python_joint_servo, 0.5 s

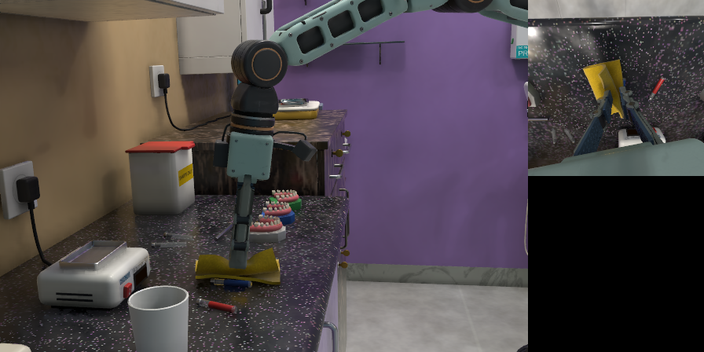R joints -34 70 -5 44 3 58 17, 651 370 48, 14 4 -99, -24 97 0, 19. Torso joints 430. Camera 440 1186 334, 20 -96 -20, -98 -19 -4
arm.servo_j([-0.590, 1.222, -0.094, 0.768, 0.048, 1.012, 0.302])
arm.gripper.move(0.019)
torso.move(0.430)

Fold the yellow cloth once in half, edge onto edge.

arm.servo_j([-0.630, 1.230, -0.098, 0.664, 0.044, 1.109, 0.348])
arm.gripper.move(0.049)
